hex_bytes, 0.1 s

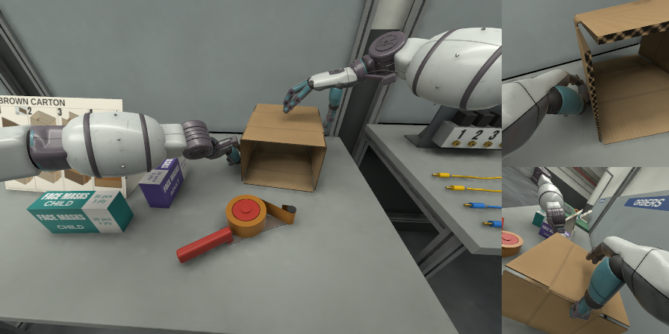R 185 260 608, -31 95 6, -93 -31 19, 119, tips 22 -10 151, 30 130 154, 6 130 154. L -39 458 572, 37 93 1, -6 4 -100, 0, tips 44 -96 116, 40 -136 149, 7 -50 80. Base. Head 0 38. Camera 461, 0 62 79, 100 0 0

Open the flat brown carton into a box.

8067CB7EB80080080002680080080080080080080080080083D7FA819800800800FFF800800800800800800800800800804840800800800
